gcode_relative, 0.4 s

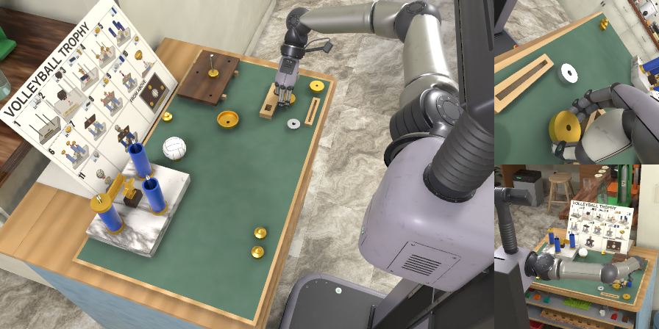R 372 -411 27, 0 0 -100, 3 100 0, 32, tips 13 15 104, 20 61 105, 6 60 105, -8 34 52. Base. Camera 207 372 866, 19 -53 -83, -94 -33 -1

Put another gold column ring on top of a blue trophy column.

G91 G1 X-0.1 Y0.0 Z4.6 A0.0 B0.0 C0.0 S17.2
M100 (ring) 0.0 0.1 -3.6
